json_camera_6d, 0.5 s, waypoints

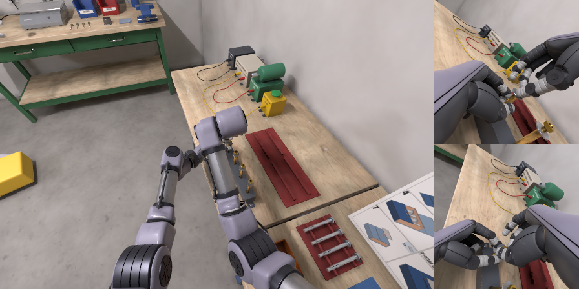R 41 -18 710, 0 62 78, 17 -77 61, 16, tips 19 39 124, 24 81 125, 5 59 121, -11 40 66, -27 37 60. L 46 7 742, 99 8 14, 2 78 -62, 0, tips 15 -40 123, 21 -54 124, 5 -56 124, -12 -43 56, -28 -40 51. Base. Head -16 52. Camera 1457, 0 -62 -78
{"right": {"position": [0.041, -0.018, 0.710], "rotation": [-0.986, -0.132, 0.106, 0.169, -0.773, 0.612], "gripper": 0.016, "thumb": [0.019, 0.039, 0.124], "index": [0.024, 0.081, 0.125], "middle": [0.005, 0.059, 0.121], "ring": [-0.011, 0.040, 0.066], "little": [-0.027, 0.037, 0.060]}, "left": {"position": [0.046, 0.007, 0.742], "rotation": [0.157, -0.615, -0.773, 0.021, 0.784, -0.620], "gripper": 0.000, "thumb": [0.015, -0.040, 0.123], "index": [0.021, -0.054, 0.124], "middle": [0.005, -0.056, 0.124], "ring": [-0.012, -0.043, 0.056], "little": [-0.028, -0.040, 0.051]}, "base": [0.000, 0.000, 0.000], "head": [-0.273, 0.902]}

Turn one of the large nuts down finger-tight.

{"right": {"position": [0.042, -0.018, 0.710], "rotation": [-0.921, 0.305, -0.242, -0.390, -0.723, 0.571], "gripper": 0.018, "thumb": [0.018, 0.038, 0.123], "index": [0.024, 0.081, 0.125], "middle": [0.005, 0.061, 0.121], "ring": [-0.011, 0.040, 0.066], "little": [-0.027, 0.037, 0.059]}, "left": {"position": [0.041, 0.008, 0.742], "rotation": [0.159, -0.617, -0.771, 0.023, 0.783, -0.622], "gripper": 0.000, "thumb": [0.020, -0.068, 0.110], "index": [0.019, -0.038, 0.116], "middle": [0.005, -0.038, 0.113], "ring": [-0.012, -0.043, 0.056], "little": [-0.028, -0.040, 0.051]}, "base": [0.000, 0.000, 0.000], "head": [-0.274, 0.902]}
